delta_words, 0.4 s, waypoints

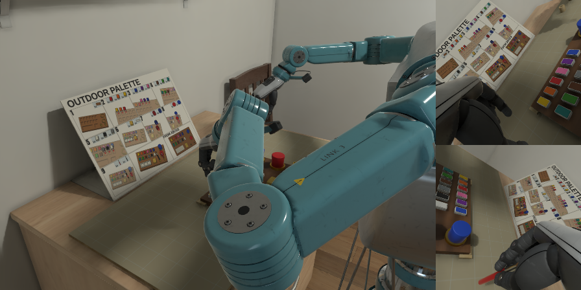R 154 420 1038, -1 100 0, -95 -1 -31, 0, tips 15 37 124, 24 51 125, 7 54 125. L -5 410 643, 0 100 0, 61 0 -79, 28, tips 15 -17 124, 15 -77 125, 6 -44 74. Base. Camera 554, 0 45 89, 100 0 0

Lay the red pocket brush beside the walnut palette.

R right 41 up 3 near 78 ccw 14 close 1t500503499i500499500m500498499 L left 49 up 12 near 63 cw 1 close 1t500501500i500500500m500500500
